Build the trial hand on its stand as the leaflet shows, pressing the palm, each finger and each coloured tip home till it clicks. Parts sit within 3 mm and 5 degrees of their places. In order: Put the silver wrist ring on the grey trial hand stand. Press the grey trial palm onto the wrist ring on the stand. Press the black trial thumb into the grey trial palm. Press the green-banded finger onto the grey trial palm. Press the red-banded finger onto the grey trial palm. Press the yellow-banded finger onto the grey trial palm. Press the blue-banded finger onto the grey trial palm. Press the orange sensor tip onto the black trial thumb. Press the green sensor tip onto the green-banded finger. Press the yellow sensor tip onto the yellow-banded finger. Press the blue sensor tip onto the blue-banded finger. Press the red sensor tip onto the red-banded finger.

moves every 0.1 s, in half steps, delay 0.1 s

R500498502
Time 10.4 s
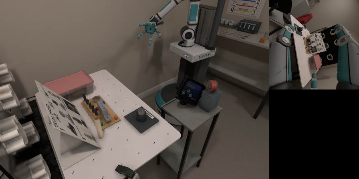C536 R521606578475513404404482522158t500410647i585472647m553573647r447573647l415472647e618538633

R500496502
R500486502e500488500
R500474502e498474500
R500462502e498462500
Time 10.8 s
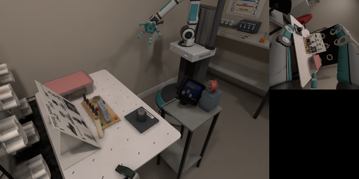C536 R521603578475513404404482522158t500410647i585472647m553573647r447573647l415472647e619535633

R500454500e502458500
R500446500e508458500
R500450502e504460499
R500456502e500458500
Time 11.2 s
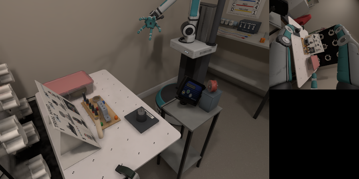C536 R521592578475513404404482522158t500410647i585472647m553573647r447573647l415472647e620526633

R498458502e498458500
R498458502e498458500
R500458502e500458500
R500458502e500458500
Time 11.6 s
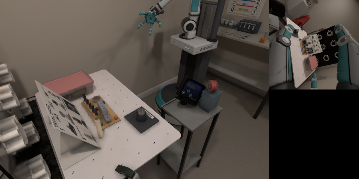C536 R521583578475513404404482522158t500410647i585472647m553573647r447573647l415472647e620517633

R500460502e498458500
R500458502e500458500
R500458500e500458500
R500458500e500458500
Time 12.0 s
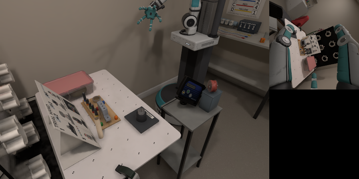C536 R521574578475513404404482522158t500410647i585472647m553573647r447573647l415472647e620508633

R500458502e498458500
R500458502e498458500
R500460502e496458501
R500468502e490458500
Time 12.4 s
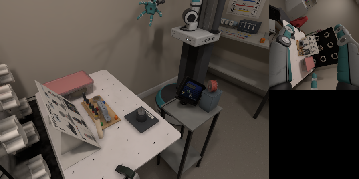C536 R521566578475513404404482522158t500410647i585472647m553573647r447573647l415472647e619499633

R500480502e492470500
hold
hold
hold
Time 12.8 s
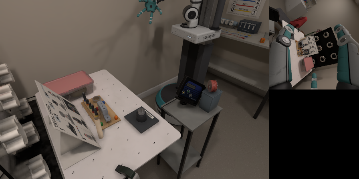C536 R521564578475513404404482522158t500410647i585472647m553573647r447573647l415472647e618495633

hold
hold
hold
B504501500
B511502500
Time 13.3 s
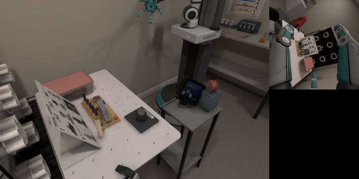C536 R521563578475513404404482522158t500410647i585472647m553573647r447573647l415472647e618495633

B518503500
B524503500
B530504500
R496500501 B536506500
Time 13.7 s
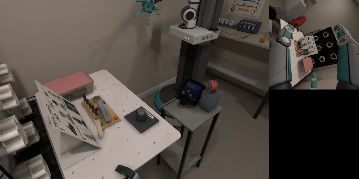C536 R513563572475513404404482522158t500410647i585472647m553573647r447573647l415472647e610495627

B541507499
B545507499
B549507500
B553508500
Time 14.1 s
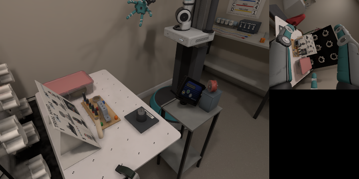C536 R498563560475513404404482522158t500410647i585472647m553573647r447573647l415472647e595495615

B556509500
B558509499
B559509499
B560509500
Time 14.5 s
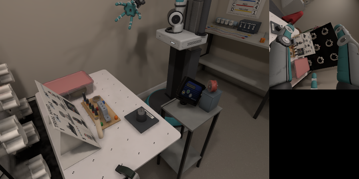C536 R477563545475513404404482523158t500410647i585472647m553573647r447573647l415472647e575495600

B560509500
B559509500
B556509499
B554509499
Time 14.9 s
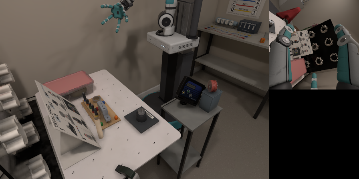C536 R457563529475513404404482523158t500410647i585472647m553573647r447573647l415472647e554495585

B551508500
B547507500
B542507500
B537506500
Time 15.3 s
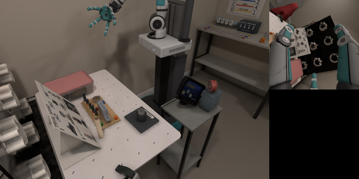C536 R440563517475513404404482523158t500410647i585472647m553573647r447573647l415472647e538495572

B532505500
B526504499
B520503499
B513502500
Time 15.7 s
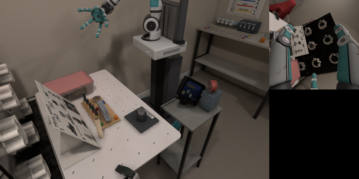C536 R431563510475513404404482523158t500410647i585472647m553573647r447573647l415472647e529495565

B506501500
hold
hold
hold
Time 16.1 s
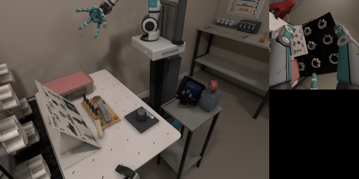C536 R430563509475513404404482523158t500410647i585472647m553573647r447573647l415472647e527495564

hold
Ri501500500l499500500
Ri506498497l494498497
Ri515495492l485495492
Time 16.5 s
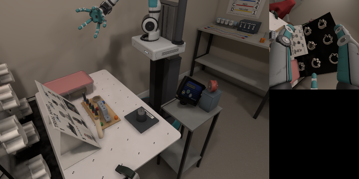C536 R430563509475513404404482523158t500410647i587472646m553573647r447573647l413472646e527495564

Ri517494490l483494490
Ri520494487l480494487
Ri515495489l485495489
Ri510497492l490497492
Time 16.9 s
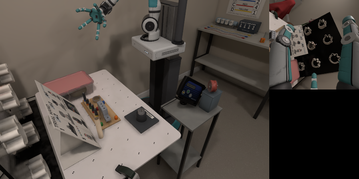C536 R430563509475513404404482523158t500410647i608465633m553573647r447573647l392465633e527495564

hold
hold
R505514495504498489500t500502500m499498500r501498500
R509534486510496478500t500506500m497495500r503495500
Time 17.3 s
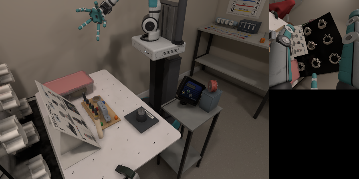C536 R430564508476514404404484522158t500411647i612463630m553572647r447572647l388463630e527495564

R516554478515494464500t500509500m495493500r505493500
R522566475520494455500t500510500m494492500r506492500
R525576474527496450500t500510500m494492500r506492500
R528580478531496449500t500507500m493491500r507491500
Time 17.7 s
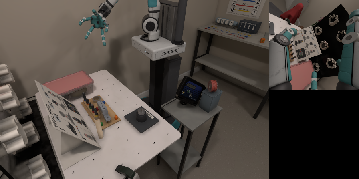C536 R435579503487534407402512518140t500422647i612463630m546563647r454563647l388463630e523495564

R529580482533500451500t500506500m494491500r506491500
R526580487535504452500t500505500m494491500r506491500
R527582491538508456500t500506500m494491500r506491500
R525582495541510459500t500507500m493491500r507491500
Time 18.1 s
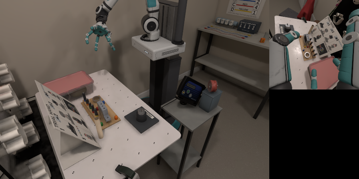C536 R441598500502559419412540527118t500430647i612463630m539552647r461552647l388463630e517495563

R520580498544514465500t500508500m493491500r507491500
R516578501547518470500t500508500m493491500r507491500
R511576502548522476500t500508500m497496500r503496500
R504572501547526480500t500508500m497496500r503496500
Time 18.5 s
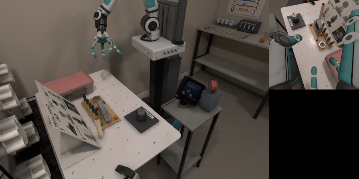C536 R445616500509581442428546552095t500439647i613463630m531543647r469543647l388463630e510496560

R498566498545528489500t500508500m498497500r502497500
R493560493540528498500t500505500
R485550485534530505500t500505500
R481542475527530511500t500501499r501499499
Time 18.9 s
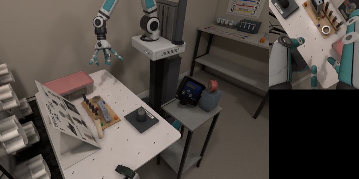C536 R443630499503594467443528577086t500447647i613463630m530540647r470540647l388463630e503498554

R480536463519528515500t500506499i499500501m496495499r504495499l501500501
R480530451512528518500t500502500i500500499m499500500r501500500l500500499
R486524440504526520500t500503500m499498499r501499500
R491518433496522521500t500500501m501502500r498502500
